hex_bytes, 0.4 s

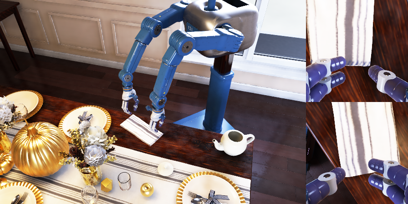R -158 1147 1161, 9 97 -23, -73 -9 -68, 30, tips 0 -24 146, 12 23 146, -12 23 146. L 3 1145 1017, -2 100 3, 66 -1 75, 30, tips 0 24 145, 12 -23 146, -12 -23 146. Camera 1220, -1 68 73, 100 2 0

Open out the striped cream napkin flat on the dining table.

7CE7EA89C81E7B5864C318008008008008008008008008007FE7EF8B38227ED801C33800800800800800800800800800
